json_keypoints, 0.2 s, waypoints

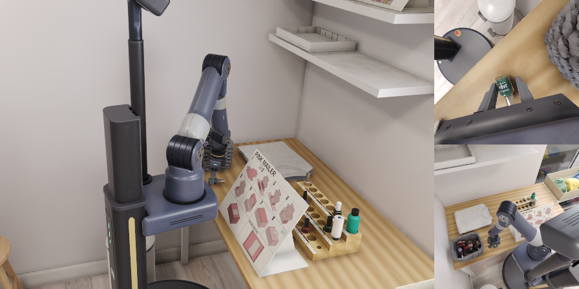R 309 256 25, -10 6 -99, 54 84 0, 41. Base. Camera -482 -1271 1034, 42 80 -44, 89 -45 4
{"arm": {"points": [320.8, 248.9, 144.4, 292.2, 230.9, 25.4, 325.1, 281.6, 25.2]}, "base": [0.0, 0.0, 0.000]}

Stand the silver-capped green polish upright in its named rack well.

{"arm": {"points": [322.1, 247.7, 159.8, 293.1, 230.0, 40.8, 326.1, 280.7, 40.6]}, "base": [0.1, 0.0, 0.000]}
